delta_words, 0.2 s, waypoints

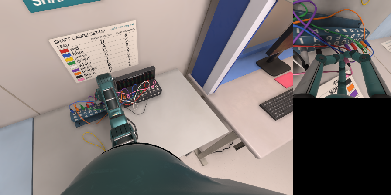R -291 685 450, -67 73 12, -74 -65 -16, 4, tips 0 -3 146, 12 7 151, -12 7 151. Base. Camera 1689, 0 83 56, 100 0 0

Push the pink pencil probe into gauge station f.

R down 3 close 4t500501499i484491491m516491491
